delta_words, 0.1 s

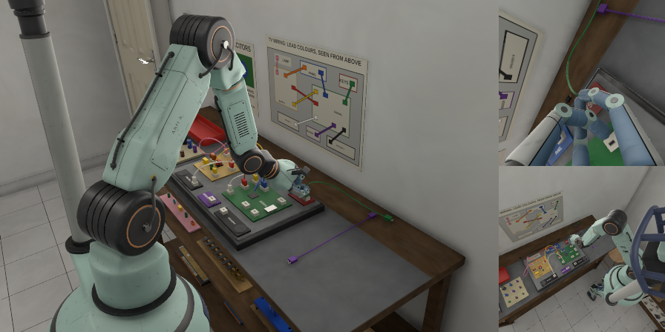R 112 680 1059, 63 68 39, -57 74 -36, 10, tips 0 28 101, 7 -1 144, -5 0 143. Base. Camera 758, -4 49 87, 100 8 0

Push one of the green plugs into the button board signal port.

R down 5 tipaway 0 open 9t500499499i500514504m502513503 B500500500
